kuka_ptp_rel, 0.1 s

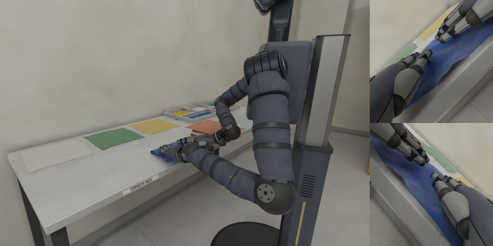R joints 51 17 -118 118 -18 -103 110, 367 3 765, 40 3 -91, 91 7 40, 30, tips 56 104 74, 27 144 97, 4 153 102, -18 145 97, -40 123 85. L joints -17 34 -18 121 37 -32 -15, 411 136 765, 32 -25 -91, -72 56 -41, 30, tips 56 -104 75, 27 -144 97, 4 -154 101, -18 -145 97, -40 -123 85. Torso joints 680. Base. Camera 32 875 1211, 39 -87 -29, -91 -41 0

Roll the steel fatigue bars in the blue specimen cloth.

R: PTP_REL {A1 0.33, A2 0.58, A3 0.24, A4 -0.27, A5 0.17, A6 0.98, A7 0.01}
R: GRIP(29.8)
L: PTP_REL {A1 1.10, A2 -0.33, A3 -0.35, A4 -0.64, A5 0.05, A6 -0.41, A7 0.06}
L: GRIP(30.3)
